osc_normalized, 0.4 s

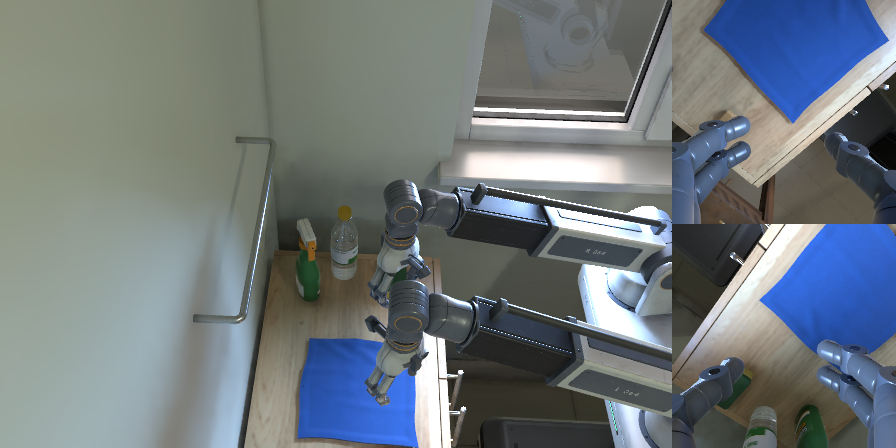R 588 -71 201, -1 4 -100, 73 68 2, 59, tips 0 -41 146, 12 35 147, -12 35 147. L 589 152 209, 2 -4 -100, -73 -68 1, 60, tips 0 42 146, 12 -35 147, -12 -35 147. Camera 662 845 1360, 4 -69 -73, -100 -6 0

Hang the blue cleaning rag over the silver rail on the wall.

[-0.106, 0.108, -0.259, 0.017, 0.020, -0.458, 0.31, 0.000, 0.026, -0.001, 0.000, -0.013, -0.001, 0.000, -0.013, -0.001, -0.109, -0.020, -0.275, -0.013, -0.020, -0.457, 0.30, 0.000, -0.023, -0.001, 0.000, 0.012, -0.001, 0.000, 0.012, -0.001]
